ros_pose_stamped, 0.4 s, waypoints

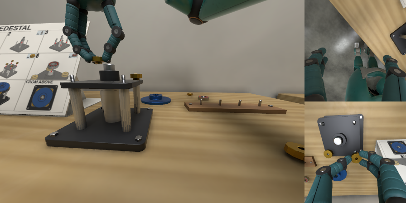R 425 -125 141, 0 0 -100, 70 72 0, 16, tips 0 -16 145, 12 17 146, -12 16 147. L 330 149 179, 0 0 -100, 0 -100 0, 126, tips 0 75 145, 12 -74 147, -12 -74 147. Base. Camera 170 -60 101, 74 -62 -26, -65 -76 0
right_pose: {position: {x: 0.4250, y: -0.1254, z: 0.1414}, orientation: {x: 0.375, y: 0.927, z: 0.000, w: 0.002}}
right_gripper: {position: 0.0158}
right_thumb: {thumb_x: 0.0000, thumb_y: -0.0162, thumb_z: 0.1449}
right_index: {index_x: 0.0115, index_y: 0.0168, index_z: 0.1460}
right_middle: {middle_x: -0.0115, middle_y: 0.0165, middle_z: 0.1466}
left_pose: {position: {x: 0.3303, y: 0.1495, z: 0.1787}, orientation: {x: 1.000, y: 0.000, z: 0.000, w: 0.000}}
left_gripper: {position: 0.1261}
left_thumb: {thumb_x: 0.0000, thumb_y: 0.0751, thumb_z: 0.1454}
left_index: {index_x: 0.0115, index_y: -0.0741, index_z: 0.1465}
left_middle: {middle_x: -0.0115, middle_y: -0.0741, middle_z: 0.1465}
base: {forward: 0.0000, left: 0.0000, turn_left: 0.000}

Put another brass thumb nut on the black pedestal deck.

right_pose: {position: {x: 0.4251, y: -0.1266, z: 0.1357}, orientation: {x: 0.298, y: 0.954, z: 0.001, w: -0.001}}
right_gripper: {position: 0.0010}
right_thumb: {thumb_x: 0.0000, thumb_y: -0.0028, thumb_z: 0.1388}
right_index: {index_x: 0.0115, index_y: 0.0061, index_z: 0.1424}
right_middle: {middle_x: -0.0115, middle_y: 0.0048, middle_z: 0.1426}
left_pose: {position: {x: 0.3304, y: 0.1495, z: 0.1786}, orientation: {x: 1.000, y: 0.000, z: 0.000, w: 0.000}}
base: {forward: -0.0001, left: -0.0001, turn_left: 0.000}
